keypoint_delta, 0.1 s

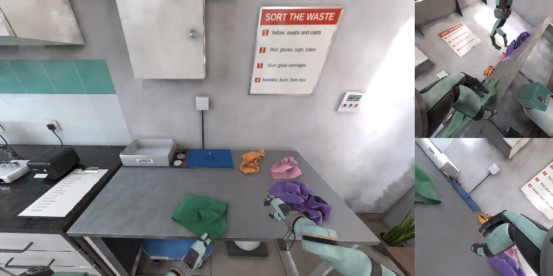R 245 522 337, -7 90 42, -16 -43 89, 26, tips 13 20 105, 18 59 105, 3 59 105. L -6 585 235, 31 81 50, -42 59 -69, 30, tips 13 -19 104, 18 -61 105, 4 -61 105. Base. Head 2 27. Camera 599, 0 50 87, 100 0 0

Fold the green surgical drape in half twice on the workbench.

R500500500501502496499498504t500499500i500500500 L493517493518483525511482510t500499500i500503500m500503501
